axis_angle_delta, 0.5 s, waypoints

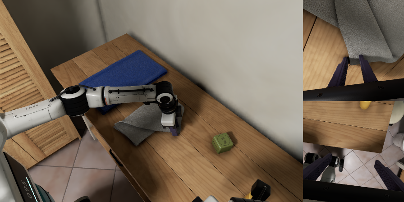R 407 -332 233, 0 0 -100, 0 -100 0, 128. L 654 28 16, 18 -12 -98, 75 66 5, 34. Camera 280 -288 813, 39 49 -78, 77 -64 -2

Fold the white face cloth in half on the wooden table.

right position: 0.0 0.0 0.0
left position: 0.7 0.7 -0.2; rotation: 0.61 -0.50 -0.61 0.2; gripper: 0.3
